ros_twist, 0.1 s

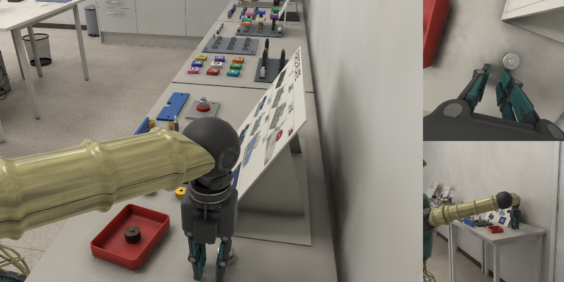R 825 -303 850, 1 1 -100, 98 -18 1, 23. Base. Camera 822 -769 1358, 1 87 -50, 100 0 1

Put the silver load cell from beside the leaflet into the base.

twist: {linear: {x: -0.004, y: -0.013, z: 0.095}, angular: {x: 0.00, y: 0.00, z: 0.00}}
gripper: {position: 0.023}
cmd_vel: {linear: {x: 0.000, y: 0.000}, angular: {z: 0.00}}
